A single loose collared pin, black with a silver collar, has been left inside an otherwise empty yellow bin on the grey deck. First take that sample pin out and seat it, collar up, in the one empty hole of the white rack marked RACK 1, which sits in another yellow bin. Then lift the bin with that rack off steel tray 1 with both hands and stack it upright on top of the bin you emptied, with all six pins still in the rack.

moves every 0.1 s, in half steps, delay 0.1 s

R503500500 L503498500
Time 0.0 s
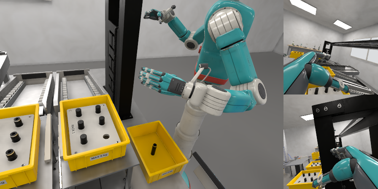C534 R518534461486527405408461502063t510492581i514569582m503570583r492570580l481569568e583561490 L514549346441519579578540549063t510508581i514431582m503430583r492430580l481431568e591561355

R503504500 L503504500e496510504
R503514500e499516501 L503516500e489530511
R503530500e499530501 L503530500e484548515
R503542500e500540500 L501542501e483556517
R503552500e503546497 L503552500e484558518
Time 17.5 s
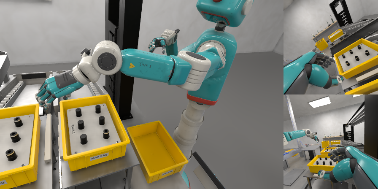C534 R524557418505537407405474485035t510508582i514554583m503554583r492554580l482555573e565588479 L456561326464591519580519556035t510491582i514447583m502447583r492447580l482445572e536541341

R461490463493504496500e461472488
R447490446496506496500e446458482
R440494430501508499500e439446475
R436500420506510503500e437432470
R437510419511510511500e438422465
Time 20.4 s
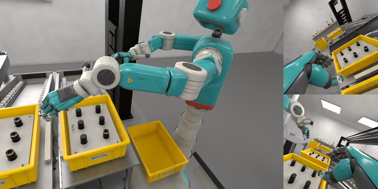C534 R484572388472564429421442479036t510508582i514554583m503554583r492554580l482555573e539561461 L456572326464591519580519556035t510491582i514447583m502447583r492447580l482445572e536550341

R504536501e497550494 L508534503e497536503
R504538501e497554494 L508538503e496538501
R506538500e497554494 L507538504e494538503
R506540500e497556494 L507540504e494540503
R506542503e497560494 L507540504e496542501
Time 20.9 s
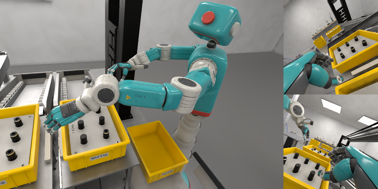C534 R484583388472564429421442479036t510508582i514554583m503554583r492554580l482555573e539576460 L456583326464591519580519556035t510491582i514447583m502447583r492447580l482445572e536561340

R506538503e497556494 L508538503e496540501
R504540501e499558493 L508540503e496540501
R506540500e499562490 L508538503e496542501
R506534500e499562490 L508534503e496540501
R506524500e499552490 L508524503e496532504
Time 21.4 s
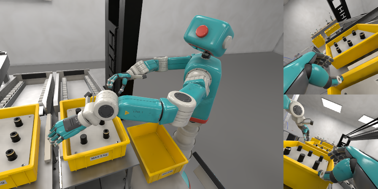C534 R484593388472564429421442479036t510508582i514554583m503554583r492554580l482555573e539593460 L456594326464591519580519556035t510491582i514447583m502447583r492447580l482445572e536573340

Re502536487 Le496516504
hold
R506500503
hold
R504500501
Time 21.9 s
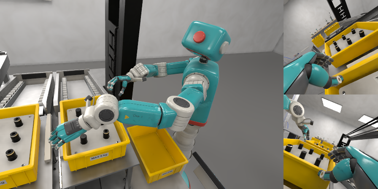C534 R484595388472564429421442479036t510508582i514554583m503554583r492554580l482555573e539598459 L456595326464591519580519556035t510491582i514447583m502447583r492447580l482445572e536575340

R503500500t500502500i500498500m500498500r500499500l500498500 Lt500499500i500501500m500501500r500501500l500501500
R497510491503500489500t500508499i500496500 L507512504t500494500i500503500m500502500
R489522480506498477500t500502500i500499500l500500499e492460472 L510526504t500499500i500501500m500501500
R488526479507496476500r500499500l500500499e492450469 L508532503
R489528486506498480500t500497500i500501500e496458470 L508530503
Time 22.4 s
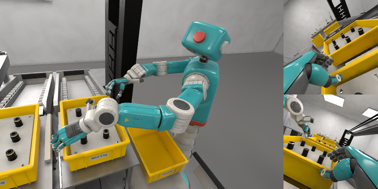C534 R482599384482570431415453475030t510512582i514552583m503552583r492553580l482554572e538592454 L456600326464591520580519556031t510489582i514448583m502448583r492447581l481446572e537577339

R496528493503500489500e497480475 L508526503
R503526500t500502500i500497500m500497500r500497500l500497500e500496489 L508524506t500497500i500503500m500503500r500503500l500503500
R504522501t501509499i500496500m500498500e502500493 L508520506t500492499i500504500m500503499
R501516501t500502500i500498500m500498500 L508514503t500498500i500502500m500503500
R501510501t501511498i500494499m500496499 L507508502t501489498i500506499m500504499
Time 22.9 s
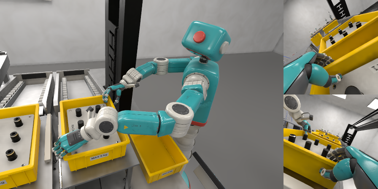C534 R480605383485572432413458475025t510515582i514549583m503550583r492550580l484552571e537589452 L456606326464591519580519556025t510486582i514451583m502450583r492450581l481449572e537580339

Rt499497500i500500501m500499500 Lt500502500i501500500m500501500
R506506503499500499500i500501500l497498501 Ll500501500
Rt499500501i500498500m500497500r500496500l496495501 Lt499500501i500502500m500503500r500504500
R506504503i500493499m500495500r500495500l496494501 L506498503i500505500m500505500r500506500
Ri500495500r499495500
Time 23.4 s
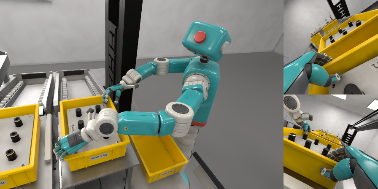C534 R480605383485572432413457474019t510516582i514545583m503545582r492548581l486551571e537589451 L456607326464591519580519556019t510483582i514454583m502455582r492453581l482449572e537579339

Rt500504500i500496500m500495500r499494500l496494501 Lt500496500i500504500m500505500r500506500
Rt500504500i500496500m500495500r499494500 Lt500496500i500505500m500505500r500506500
Rt500504500i500495500m500495500r500494499l496495500 Lt500496500m500505500r500506500
Rt500504500i500495500m500495500r500493499l496495500 Lt500495500i500505500m500505500r500506500
Rt500505500i500495500m500495500r500493499l496495500 Lt500495500i500505500m500505500r500506500
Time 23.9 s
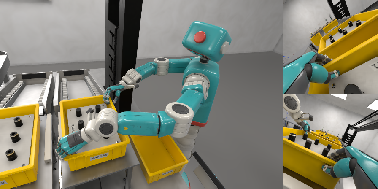C534 R480605383485572432414457474006t510522582i514539583m503538583r492543581l486546571e537589451 L456607326464591519580519556007t510478582i514461583m502462583r492462581l482449572e537580339

Rt500505500i500495500m500495500l496495501 Lt500495500m500505500r500503500
Rt500505500i500500499m500495500r500494499l496495501 Lt501496499i500503499m500502500r500502499
Rt501505498i500496498m500498499r500489499l496491501 Lt503480491i499511495m501503498r501505498l500502500
Rt503520490i499487494m500495496l496487500 Lt505468480i498518491m501507495r501506497
Rt506531479i498480490m501491494l496489500 Lt507464473i498520489m501509494r501507497l500503500
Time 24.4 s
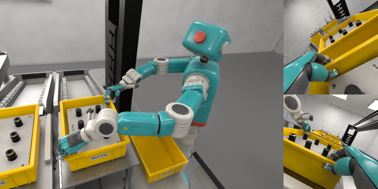C534 R480605383485572432414457473001t509525582i515537583m502535583r492536582l486540572e537589451 L456607326465591520581519556001t510476582i514464582m503466582r492464581l482451572e537580339

Rt507534473i497478488m501489493l495493500 Li498518490
Rr501492496l494496500 Li498518490m501509495l500503500
Rt508532475i498479487
Rl494496499
Rt509532475
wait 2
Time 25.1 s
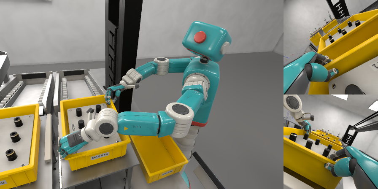C534 R480605383485573433414457473000t508527581i513536583m503535582r491534581l486537573e537589451 L457607326465592520581519556000t509476582i514465582m501466582r492464580l482453572e537580339

R503498506e504510493 L504490501e500490500
R503486506e507508490 L504478501e500476500
R506468506e509496486 L507462502e501458501
R510448504e510480485 L511446500e501446501
R514436503e509466483 L513434499e499438504
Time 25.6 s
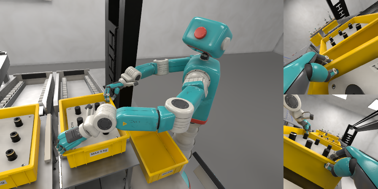C534 R479600383485572432413458474000t508526581i513535583m503534582r491533581l485536573e539588449 L456600326465592520581518556000t509476582i514465582m501467582r492465580l482453572e537572339

R513438504e506454486 L511436500e497438506
R508446506e504448490 L510444502e497442506
R506450506t510532475m500490494l495497499e503446492 L508450503e496446504
R508454506e502448493 L508454503e496450504
R508452506e503446494 L510452502e496450504
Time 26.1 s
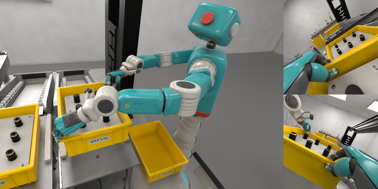C534 R480586382485572432413458474000t508526581i513535583m504534582r491533581l485535573e540575448 L456587326465592520581518556000t509476582i514465582m501467582r492465580l482453572e537558340

R508452506e502444493 L510452502e496450504
R508458506e503448492 L511458503e494452506
R510470507e503458492 L510470504e494460506
L508482503
Rt511533475i499480488m499490494l495497499
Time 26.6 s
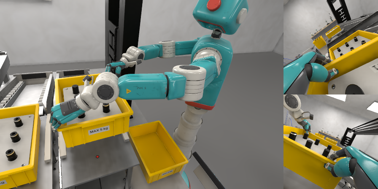C534 R480579383485572432413458474000t508526581i513535583m505534582r491533581l485535573e541563448 L456579326465592520581518556000t509476582i514465582m501467582r492465580l482453572e537547340

R508494506 Lt507464473i499517491r501504498l499501500
hold
Rm501492496
hold
R510482507e502486493 L511482503e496488504
R510466507e502466493 L510466502e496470504
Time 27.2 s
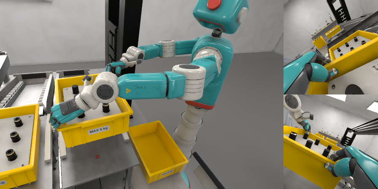C534 R479579382486572432413458474000t508526581i513535583m502534582r491533581l485535573e541563448 L456579326466592520581518556001t509476582i513464582m501467582r492465580l482453572e537547340

R511452506e502446493 L511452503e496456504
R511446506e502438493 L511446503e496452504
R511448506e502438493 L511448503r500503499l498502500e494452506
R511460506e502450493 L508460503e494458506
R510476507 L508476503e494478506
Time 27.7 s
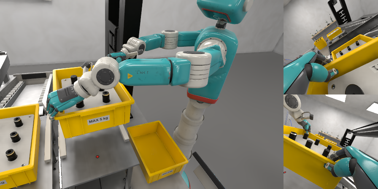C534 R479567382485572432413457474000t508526581i514535583m502534582r491533581l485535573e541548447 L456568326465592520581519556001t509476582i513464582m501467582r492465580l481453572e537535340

R510490507t512532476l495496499
hold
hold
hold
R531498515 L531500509
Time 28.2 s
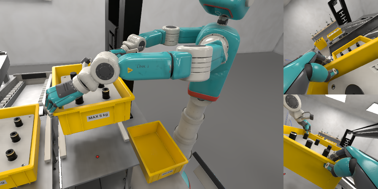C534 R479566382485572432413457474000t509526581i514535583m502534582r491533581l485535573e541547447 L456567326466592520581518556001t509476582i513464582m501467582r492465580l481453572e537534340

R549506522500502500500 L551508518501500504500
R563512528500502500500 L559512526e547612477
R573520529500504500500 L568520529503500506500t508464472m502507496l500502500e545614495
R579528529500502500500 L579530526500498506500
R582532529499502501500i499481489m501493496l496496499 L582534526500498506500
